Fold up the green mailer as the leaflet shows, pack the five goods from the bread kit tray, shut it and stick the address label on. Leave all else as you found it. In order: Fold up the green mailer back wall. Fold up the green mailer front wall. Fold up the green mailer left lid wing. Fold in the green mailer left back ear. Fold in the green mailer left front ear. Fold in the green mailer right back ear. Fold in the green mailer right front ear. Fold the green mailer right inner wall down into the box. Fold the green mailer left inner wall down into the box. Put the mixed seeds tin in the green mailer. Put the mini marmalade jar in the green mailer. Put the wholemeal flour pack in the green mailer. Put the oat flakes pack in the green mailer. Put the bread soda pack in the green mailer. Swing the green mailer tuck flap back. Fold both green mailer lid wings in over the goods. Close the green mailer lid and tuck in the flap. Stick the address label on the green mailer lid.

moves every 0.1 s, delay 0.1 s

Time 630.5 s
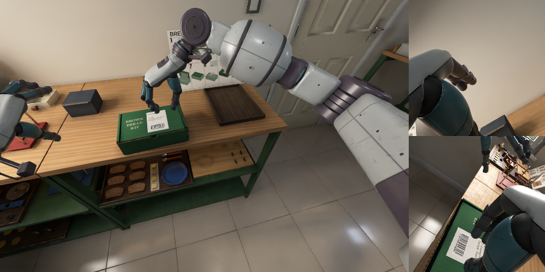C546 R465580365491600498404491475038t521529653i530587655m506588654e594560338 L383572343487562578510579439119t521514652i530371654m505370655e352604186

R523488512499502505500t500499500i500501500m500501500
R524490514499502505500t500496500i500504500m500504500
R525491516499503504500t500499500i500501500m500501500
R526494516499503504500t500496500i500504500m500504500
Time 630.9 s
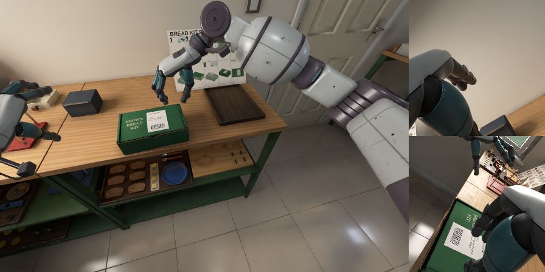C546 R474575371484599497404484479044t521526653i530590655m506591655e602561334 L383572343487562578510579439119t521514652i530371654m505370655e352604186

R528494516499503504500t500499500i500501500m500501500e522500490
R527494515499503505500t500496500i500504500m500504500
R527493515499503504500t500499500i500501500m500501500
R526493514499503504500t500496500i500504500m500504500
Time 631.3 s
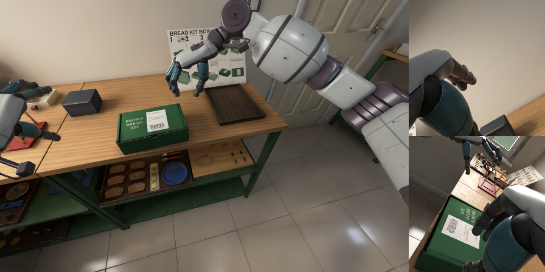C546 R485572377478597496404478483050t521523653i530593655m506594655e610561330 L383572343487562578510579439119t521514652i530371654m505370655e352603186

R526494514499502504500t500499500i500500499m500501500
R525494514499502504500t500496500i500503500m500503500e516499490
R524494514499502504500t500499500i500501500m500501500
R520494511499503503500t500495500i500504500m500504500
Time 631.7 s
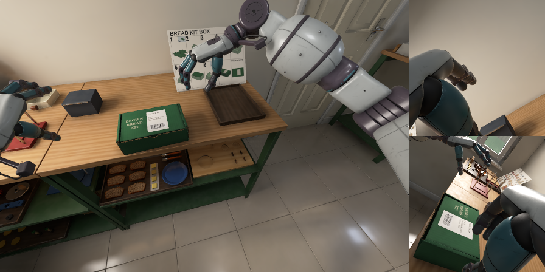C546 R494570382473596496405473486054t521521653i530595655m506596655e615562327 L383572343487562578510579439119t521514652i530371654m505370655e352604186

R516497508500502502500t500499500i500501500m500501500
R509497504500501501500t501496500i500504500m500504500
R505498502t501494500i500506500m500506500
Rt500490500i500509500m500509500
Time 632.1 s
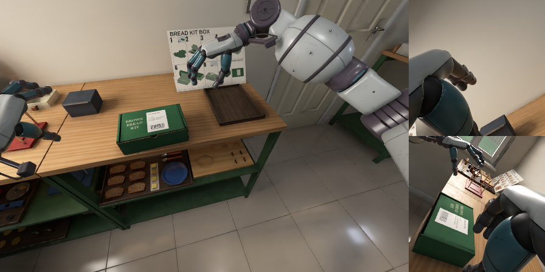C546 R499568384470595496405470488060t521518653i530598655m506599655e619562324 L383572343487562578510579439119t521514652i530371654m505370655e352604186

R500500501500500500500t500488500i500511500m500510500
R500500500t500488500i500511500m500511500
Rt500488500i500511500m500511500
Rt500489500i500511500m500511500
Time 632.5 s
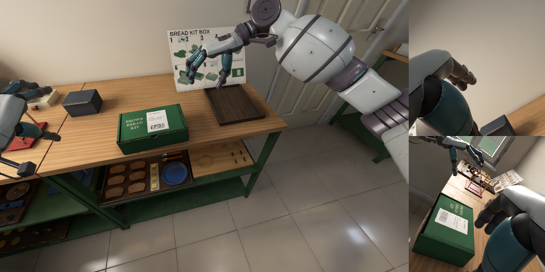C546 R500568384470595496405470488090t521503653i530613655m506613655e619562324 L383572343487562578510579439119t521514652i530371654m505370655e352604186

Rt500489500i500509500m500511500
Rt500489499i500511499m500511499
Rt500491499i500509499m500510500
Ri500507499
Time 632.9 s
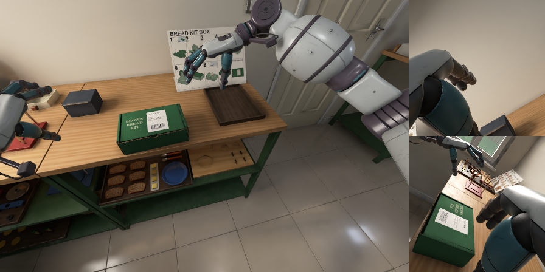C546 R500568384470595496405470488118t521489653i530627654m505627654e619562324 L383572343487562578510579439119t521514652i530371654m505370655e352604186

hold
hold
hold
hold
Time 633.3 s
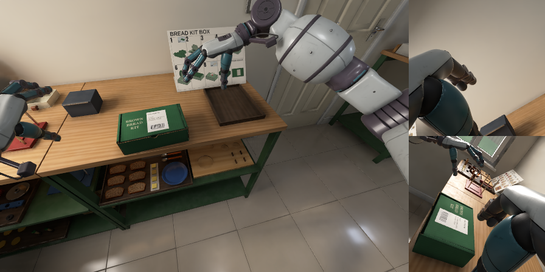C546 R500568384470595496405470488119t521486652i530629654m505630655e619562324 L383572343487562578510579439119t521514652i530371654m505370655e352604186

hold
hold
hold
hold
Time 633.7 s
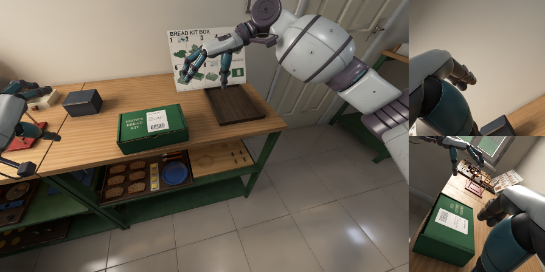C546 R500568384470595496405470488119t521487652i530629654m505630655e619562324 L383572343487562578510579439119t521514652i530371654m505370655e352604186

hold
hold
hold
hold
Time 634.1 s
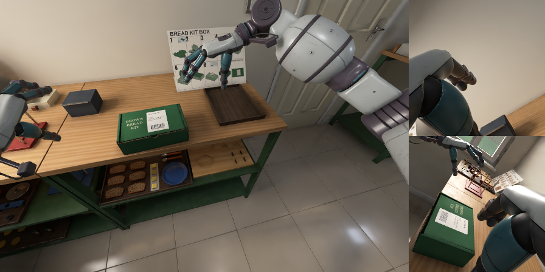C546 R500568384470595496405470488119t521487652i530629654m505630655e619562324 L383572343487562578510579439119t521514652i530371654m505370655e352604186

done
